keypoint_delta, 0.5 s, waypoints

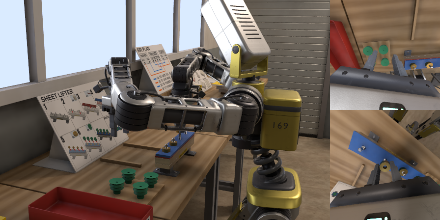R 64 397 1339, 1 100 0, 42 0 -91, 28. L -140 346 1122, 0 100 0, 63 0 77, 43. Base. Camera 526, 0 24 97, 100 -2 0

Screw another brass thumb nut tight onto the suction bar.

R501511500505500489495500510 L500500500 B500500500
